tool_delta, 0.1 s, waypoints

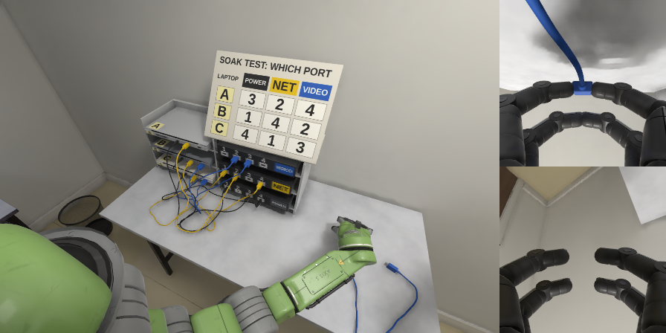R 594 432 166, 53 79 31, -50 0 86, 24, tips 19 -21 130, 18 20 131, -18 20 130, -18 -20 131. L 364 679 440, 39 62 68, -87 1 49, 15, tips 19 14 130, 18 -16 130, -18 -6 130, -18 5 130. Base. Head 25 41. Camera 1532, 0 66 75, 100 0 0

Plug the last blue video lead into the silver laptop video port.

R500500499500500500499t500500500i500500500m500500500r500500500 L481534446499501499485t500488493i501518490m500517489r500483488 B500501500 E496500
